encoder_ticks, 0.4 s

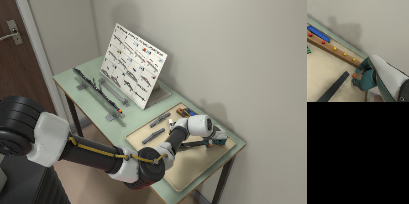R joints 4 48 58 24 -43 45, 362 -701 28, 0 0 -100, 58 -82 0, 9, tips 15 29 124, 16 64 126, 6 43 74, -10 40 66, -21 39 59. Torso joints 451. Base. Camera -334 -476 916, 73 2 -68, 3 -100 0
2094,2597,2712,2322,1553,2565,9,15,29,124,16,64,126,6,43,74,-10,40,66,-21,39,59,451,0,0,2048

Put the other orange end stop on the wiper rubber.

2106,2583,2687,2311,1569,2555,10,15,29,125,16,64,126,6,43,73,-10,40,66,-21,39,59,451,0,0,2048
